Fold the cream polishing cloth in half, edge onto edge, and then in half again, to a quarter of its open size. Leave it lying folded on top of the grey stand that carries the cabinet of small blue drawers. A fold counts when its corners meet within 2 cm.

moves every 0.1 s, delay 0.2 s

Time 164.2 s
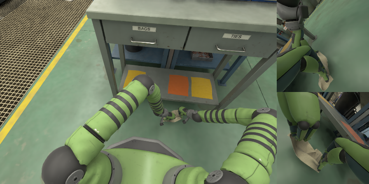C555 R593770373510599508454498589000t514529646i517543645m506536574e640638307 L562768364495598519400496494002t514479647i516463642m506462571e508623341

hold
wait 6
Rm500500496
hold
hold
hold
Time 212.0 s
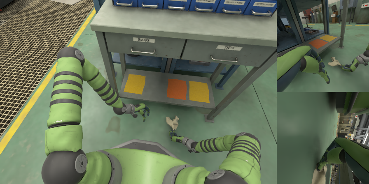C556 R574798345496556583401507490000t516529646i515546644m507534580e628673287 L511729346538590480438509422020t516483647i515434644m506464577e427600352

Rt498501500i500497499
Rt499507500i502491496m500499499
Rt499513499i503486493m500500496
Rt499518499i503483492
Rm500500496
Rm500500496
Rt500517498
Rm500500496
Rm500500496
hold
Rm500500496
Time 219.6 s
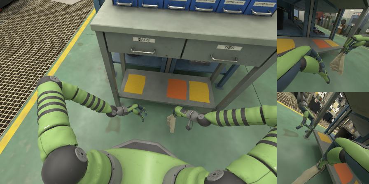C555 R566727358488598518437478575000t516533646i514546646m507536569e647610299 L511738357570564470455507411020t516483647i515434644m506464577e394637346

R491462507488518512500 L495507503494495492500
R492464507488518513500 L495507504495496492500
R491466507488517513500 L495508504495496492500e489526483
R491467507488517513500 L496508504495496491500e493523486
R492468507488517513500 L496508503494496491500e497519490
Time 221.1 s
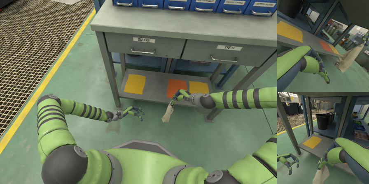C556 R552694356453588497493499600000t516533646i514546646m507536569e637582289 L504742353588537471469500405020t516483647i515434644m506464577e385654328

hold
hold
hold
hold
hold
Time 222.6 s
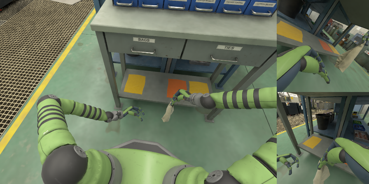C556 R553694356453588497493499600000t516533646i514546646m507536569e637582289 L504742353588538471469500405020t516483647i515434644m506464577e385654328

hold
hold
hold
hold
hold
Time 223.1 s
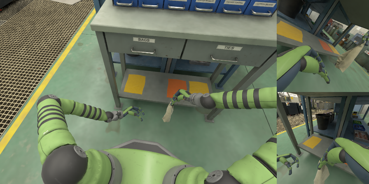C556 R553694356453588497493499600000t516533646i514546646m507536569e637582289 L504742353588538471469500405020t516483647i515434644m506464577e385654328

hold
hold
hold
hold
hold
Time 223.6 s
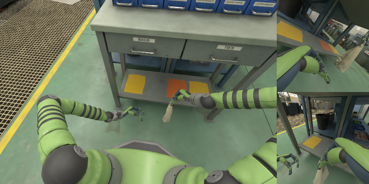C556 R553694356453588497493499600000t516533646i514546646m507536569e637582289 L504742353588538471469500405020t516483647i515434644m506464577e385654328

hold
hold
hold
hold
R498499496501494499500 L503499499499502499500
R496499493502487498500 L505499498499504497500
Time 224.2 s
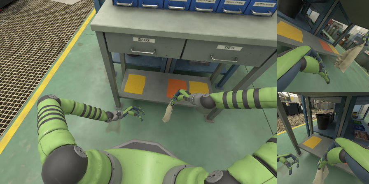C556 R552694356453588497493499600000t516533646i514546646m507536569e637582289 L504742353588538471469500405020t516483647i515434644m506464577e385654328

R495499490503481497500 L508500498498506496500
R494499489503478497500 L508500498498507496500
R494499489503477497500 L509500498497507496500
R494499489503477496500 L509500498497507496500
R493499489503477496500 L509500498497506495500
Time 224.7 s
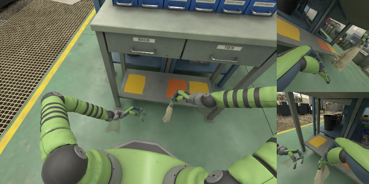C556 R551694352457590490471497596000t516533646i514546646m507536569e637581289 L507742352587533464462499407020t516483647i515434644m506464577e391652333

R493498488503477496500 L509500497498506495500
R493498489503477497500 L509500497498506495500
R494499488503477497500 L510500497498506496500
R493499488502477497500 L511500497498507496500
R493499488502477497500 L512500497498507496500
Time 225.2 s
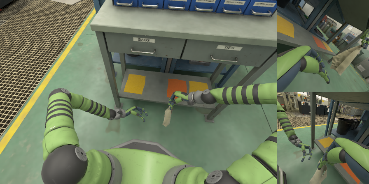C556 R549694347466592482443495582000t516533646i514546646m507536569e635580291 L510742350586526456455499411020t516483647i515434644m506464577e398652338

R493499489503477496500 L514500497497507496500
R493499489503477496500 L515500497497506496500
R493499489503477496500 L517500496497506495500
R492499489503477497500 L518500496498506495500
R493499489503477497500 L518500496498507496500e521510504
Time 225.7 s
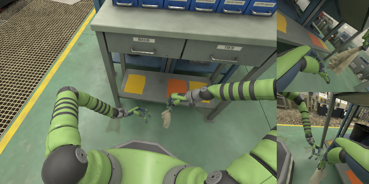C556 R547694342478595477419496559000t516533646i514546646m507536569e632579295 L516741349583519447446498416020t516483647i515434644m506464577e407654342

R492499488503477497500 L518499496498507496500e522509504
R493499488503477497500t499510499i502487494 L517500496498506496500
R492498488503477496500t499509499i502488494 L518500496498506495500
R493499488502477496500 L518500496497506495500
R493499489502478496500 L517500496497506496500
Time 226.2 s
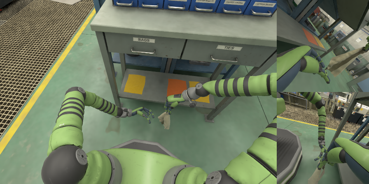C556 R544695338490596476405498531000t516533646i514546646m507536569e629580299 L523742347579512439439500421020t516483647i515434644m506464577e415657343

R495499491501484498500 L513500497498505497500
R497499495501491499500
hold
hold
Ri502488495
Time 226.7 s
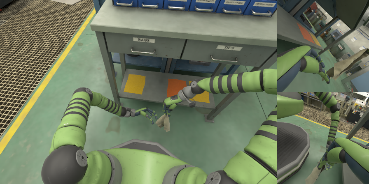C556 R543695335496597476401500515000t516533646i514546646m507536569e626579302 L526741346576508435435500424020t516483647i515434644m506464577e422660344

hold
hold
hold
hold
hold
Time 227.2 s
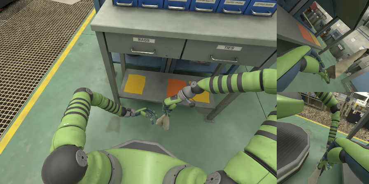C556 R543695335496597476401500515000t516533646i514546646m507536569e625579302 L526742346576508435435500424020t516483647i515434644m506464577e422660344

hold
hold
hold
hold
hold
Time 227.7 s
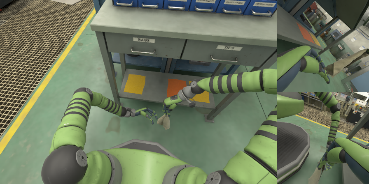C556 R543695335496597476401500515000t516533646i514546646m507536569e625579302 L526741346576508435435500424020t516483647i515434644m506464577e422660344

hold
hold
hold
hold
hold
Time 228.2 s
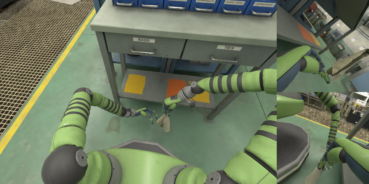C556 R543695335496597476401500515000t516533646i514546646m507536569e625579302 L526741346576508435435500424020t516483647i515434644m506464577e422660344

hold
hold
hold
hold
hold
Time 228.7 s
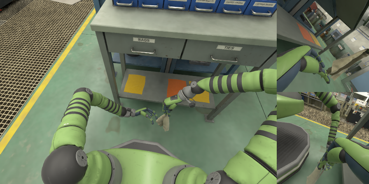C556 R543695335496597476401500515000t516533646i514546646m507536569e625579302 L526742346576508435435500424020t516483647i515434644m506464577e422660344

hold
hold
hold
hold
hold
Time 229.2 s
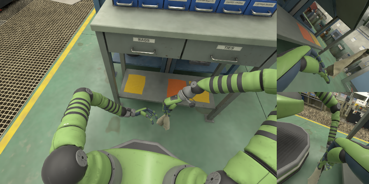C556 R543695335496597476401500515000t516533646i514546646m507536569e625579302 L526742346576508435435500424020t516483647i515434644m506464577e422660344

hold
hold
hold
hold
hold
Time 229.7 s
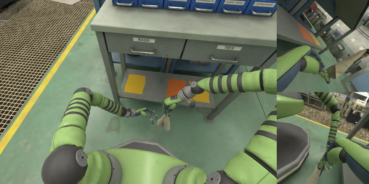C556 R543695335496597476401500515000t516533646i514546646m507536568e625579302 L526742346576508435435500424020t516483647i515434644m506464577e422660344

hold
hold
hold
hold
hold
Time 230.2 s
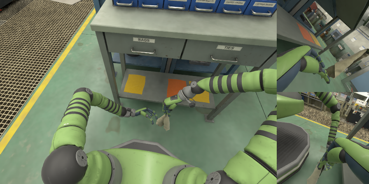C556 R543695335496597476401500515000t516533646i514546646m507536568e625579302 L526742346576508435435500424020t516483647i515434644m506464577e422660344

hold
hold
hold
hold
hold
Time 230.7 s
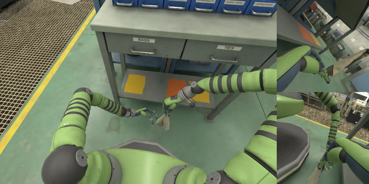C556 R543695335496597476401500515000t516533646i514546646m507536568e625579302 L526742346576508435435500424020t516483647i515434644m506464577e422660344

hold
hold
hold
hold
hold
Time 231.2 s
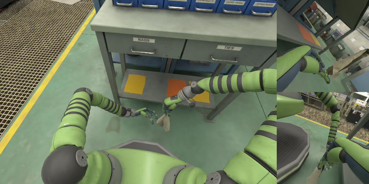C556 R543695335496597476401500515000t516533646i514546646m507536568e625579302 L526741346576508435435500424020t516483647i515434644m506464577e422660344

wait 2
R500498499 L500498500
R500495499e497494501 L500495500
R500491499e497490501 L500491500e499492500
R500486500e497485501 L500486500e499487500
R500482500e499482501 L499482500e499483500
R500477500e500478501 L499477499e500478500
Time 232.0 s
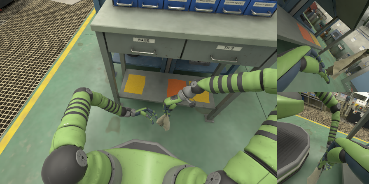C556 R543693335496597476401500515000t516533646i514546646m507536568e625577302 L526740346576508435435500424020t516483647i515434644m506464577e422658344

R500472499e500474501 L500472499e500473500
R499468499e500470500 L500467499e499469501
R499465499e500468499 L500465500e498467501
R499465500e500468499 L500465500e498467501
R500467500e500470500 L500468500e500469501
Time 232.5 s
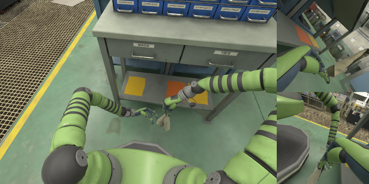C555 R546686340496597476401500515000t516533646i514546646m507536568e628570306 L529733350576508435435500424020t516483647i515434644m506464577e424652349

R500470499e500472500 L500470500e501471500
R500471499e500472500 L500471500e501471500
R500470499e500472500 L500470500e500471500
R500471500e500473501 L500471499e500472500
R500472500e500473501 L500472499e500473500
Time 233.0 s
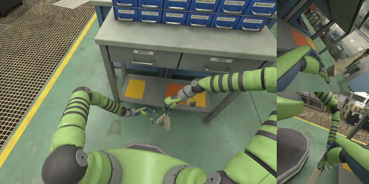C556 R545688339496597476401500515000t516533646i514546646m507536568e626572305 L528735350575508435435500424020t516483647i515434644m506464577e423654349

R500473500e500474501 L500473499e500473500
R500473499e500474501 L500473500e500474500
R499472499e500474501 L499472500e500473500
R499472499e500474501 L499472500e501473500
R499472499e500474501 L499472500e501473500
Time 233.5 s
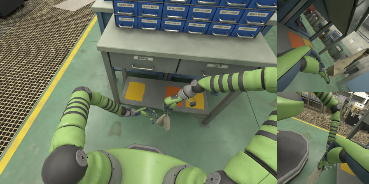C555 R549693342496597476401500515000t516533646i514546646m507536568e630577308 L532740352576508435435500424020t516483647i515434644m506464577e427658351

R500472499e500474501 L500472500e501473500
R500472499e500473501 L500472499e501473500
R500472500e500473501 L500472499e501473500
R500472500e500473501 L500472499e500473500
R500472500e500474501 L500472500e500473500
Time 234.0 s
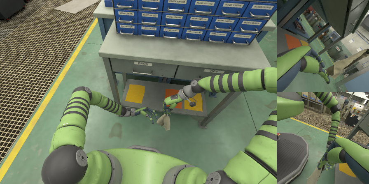C555 R543688344496597476401500516000t516533646i514546646m507536568e624573308 L526735354575508434434500425020t516483647i515434644m506464577e421654355

R500472499e500474501 L500472500e500473500
R500472499e500474501 L500472500e501473500
R500471499e500473500 L500471500e500472500
R500471499e500473501 L500471499e500472500
R500471499e500472501 L500470499e500471500
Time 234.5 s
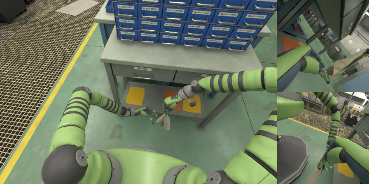C554 R541685346496597476401500516000t516533646i514546646m507536568e622568311 L524732356575508434434500425020t516483647i515434644m506464577e419649356

R500470499e500472501 L500470499e500471500
R499471499e500472501 L500470500e501471500
R499471500e500473501 L500471500e501472500
R499472500e500473501 L500472500e501473500
R500472500e500473501 L500472499e500473500
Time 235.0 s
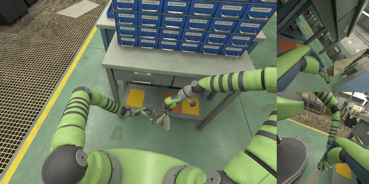C556 R543689337496597476401500514000t516533646i514546646m507536568e625574304 L526736348576508436435500424020t516483647i515434644m506464577e421655346

R500472499e500473501 L500472499e500473500
R500471499e500473500 L500471499e500472500
R500472499e500473500 L499472500e500473500
R500473499e500475501 L499473500e501474500
R500474499e500475502 L500475499e501475499
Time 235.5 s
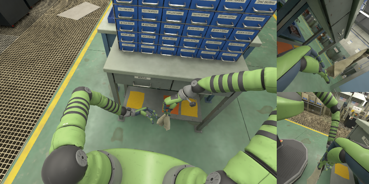C556 R546687342496597476401500516000t516533646i514546646m507536568e627571307 L529734352575508434434500425020t516483647i515434644m506464577e424652352

R499476499e500477503 L500477499e503477498
R500479499e500479504 L500480499e503480498
R499484499e500484503 L500484500e502484498
R500489500e500490502 L500489499e501489499
Re500496501
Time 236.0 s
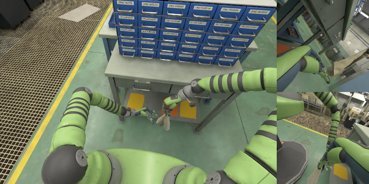C555 R547690339496597476401500515000t516533646i514546646m507536568e628574305 L530737350575508435434500425020t516483647i515434644m506464577e425655349

hold
R500498499
hold
hold
hold
R495481501 L491490499499499498500
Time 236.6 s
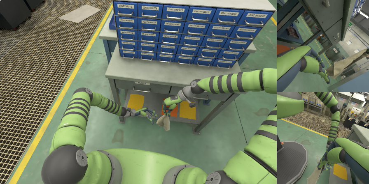C555 R541695348496597476401500516000t516533646i514546646m507536568e622578314 L524741358575508434434500425020t516483647i515434644m506464577e420660358

R490463503 L484481497497498495500
R485447505 L477473495495497492500
R484443504500501500500 L477470493493496490500
R484443505 L480470490492496488500
R485445504 L484471487491495486500
R486447505500501500500 L488472484490495484500e478514485
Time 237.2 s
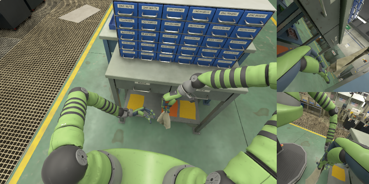C555 R537680349496597477401500516000t516533646i514546646m507536568e619567309 L518734357577499437437501423020t516483647i515434644m506464577e411657357

R486449504 L492473481489494482500
R487450504500501500500 L496473479488494481500
R487452504 L499473479488493481500
R488455504500501500500 L504472478487493481500
R489457503 L509471479488493481500
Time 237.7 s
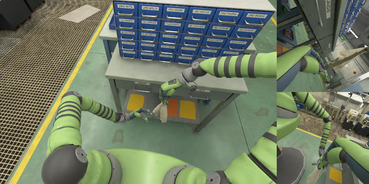C555 R535654345496597477401500517000t516533646i514546646m507536568e619553297 L518717344579471446445503417020t516483647i515434644m506464577e408660343

R489460503 L515469479488494481500
R490462502 L519468480488494481500e503531481
R490464503500501500500 L523467480487494481500
R491467502 L523468480488494482500
R493475501 L517476486491495487500
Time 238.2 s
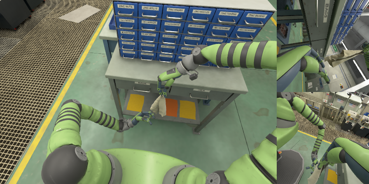C555 R531639347496597477402500517000t516533646i514546646m507536568e615546293 L523704337573444460453502412020t516483647i515434644m506464577e408671336

L510485492
L503494497
R500498500
hold
hold
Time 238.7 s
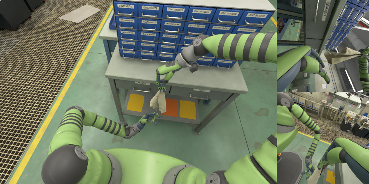C555 R526637354496597477402500519000t516533646i514546646m507536568e609548297 L523701341567433467456500410020t516483647i515434644m506464577e405680340

hold
hold
L500500499
L501500498
hold
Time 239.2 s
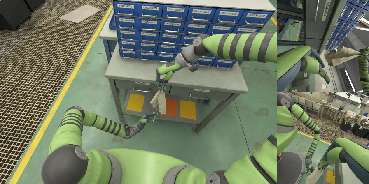C555 R526637354496597477402500519000t516533646i514546646m507536568e609548297 L523701341567433467456500410020t516483647i515434644m506464577e405680340

hold
hold
hold
hold
hold
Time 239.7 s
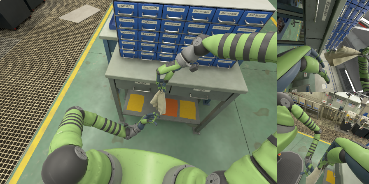C555 R526637354496597477402500519000t516533646i514546646m507536568e609548297 L524701340567433467456500410020t516483647i515434644m506464577e406680340

hold
hold
hold
hold
hold
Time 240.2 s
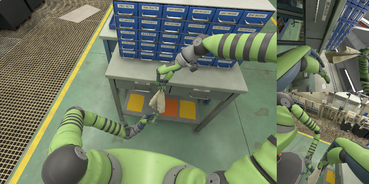C555 R526637354496597477402500519000t516533646i514546646m507536568e609548297 L524701340567433467456500410020t516483647i515434644m506464577e406680340

hold
hold
hold
hold
hold
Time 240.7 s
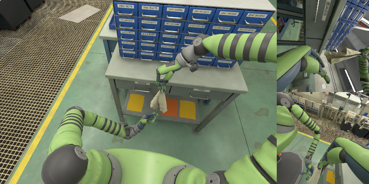C555 R526637354496597477402500519000t516533646i514546646m507536568e609548297 L524701340567433467456500410020t516483647i515434644m506464577e406680340

hold
hold
hold
hold
hold
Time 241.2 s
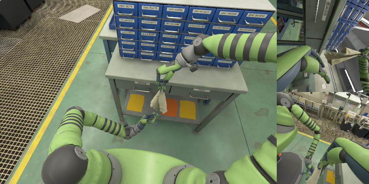C555 R526637354496597477402500519000t516533646i514546646m507536568e609548297 L524701340567433467456500410020t516483647i515434644m506464577e406680340

hold
hold
hold
hold
hold
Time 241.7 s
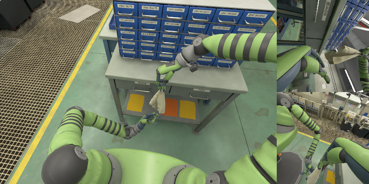C555 R526637354496597477402500519000t516533646i514546646m507536568e609548297 L524701340567433467456500410020t516483647i515434644m506464577e406680340

hold
hold
hold
hold
hold
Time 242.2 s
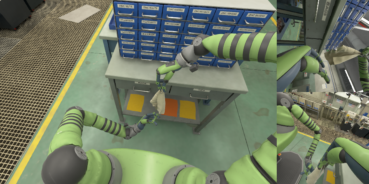C555 R526637354496597477402500519000t516533646i514546646m507536568e609548297 L524701340567433467456500410020t516483647i515434644m506464577e406680340

hold
hold
hold
hold
hold
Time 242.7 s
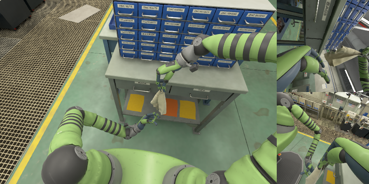C555 R526637354496597477402500519000t516533646i514546646m507536568e609548297 L524701340567433467456500410020t516483647i515434644m506464577e406680340

hold
hold
hold
hold
hold
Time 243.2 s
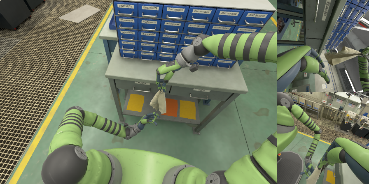C555 R526637354496597477402500519000t516533646i514546646m507536568e609548297 L524701340567433467456500410020t516483647i515434644m506464577e406680340

hold
hold
hold
hold
hold
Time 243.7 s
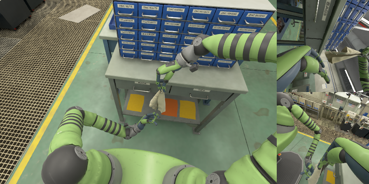C555 R526637354496597477402500519000t516533646i514546646m507536568e609548297 L524701340567433467456500410020t516483647i515434644m506464577e406680340

hold
hold
L502497504500499498500
L504494509499498497500
L506492513499498496500
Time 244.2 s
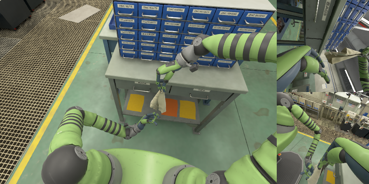C555 R526637354496597477402500519000t516533646i514546646m507536568e609548297 L524701340567433467456500410020t516483647i515434644m506464577e406680340

L506490514498498497500
L506488513499498497500
L505486511499498498500
L504484510
L503484509
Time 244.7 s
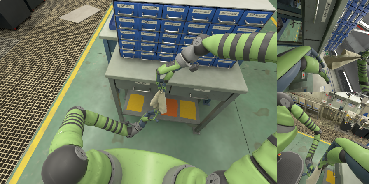C555 R526637354496597477402500519000t516533646i514546646m507536568e609548297 L526698345565430470458500409020t516483647i515434644m506464577e408681341

L502488506
hold
hold
hold
hold
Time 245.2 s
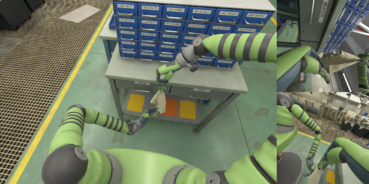C555 R526637354496597477402500519000t516533646i514546646m507536568e609548297 L527693348565429471459500409020t516483647i515434644m506464577e408679342

hold
L500499499
hold
hold
hold
